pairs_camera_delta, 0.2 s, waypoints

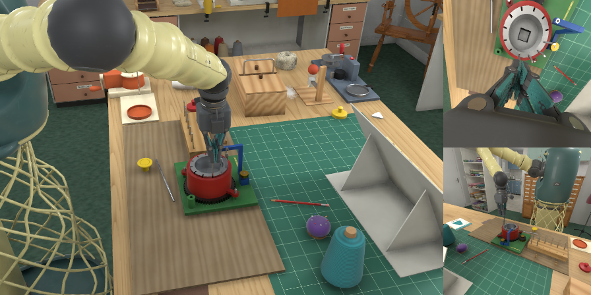R -22 15 1201, -1 81 58, 97 -13 19, 2. Base. Camera 919, 0 -81 -58

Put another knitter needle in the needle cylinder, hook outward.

position x=+0 y=+3 z=+3 grip=-2 | base forward=+0 left=+0 turn_left=+0.0
